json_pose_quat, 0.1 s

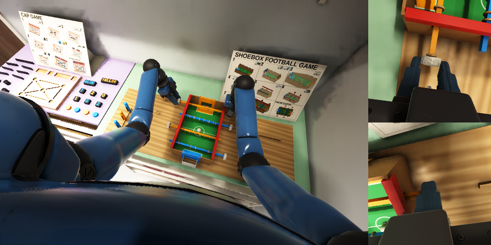R 585 -84 70, 0 0 -100, -2 -100 0, 0. L 591 205 73, -1 -49 -87, -100 2 0, 29. Base. Camera 93 18 794, 46 13 -88, 28 -96 0
{"right": {"position": [0.585, -0.084, 0.070], "rotation": [0.001, -1.000, 0.012, -0.001], "gripper": 0.000}, "left": {"position": [0.591, 0.205, 0.073], "rotation": [0.180, 0.677, -0.692, 0.175], "gripper": 0.029}, "base": [0.000, 0.000, 0.000]}

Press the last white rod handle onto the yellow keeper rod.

{"left": {"position": [0.591, 0.200, 0.074], "gripper": 0.019}}
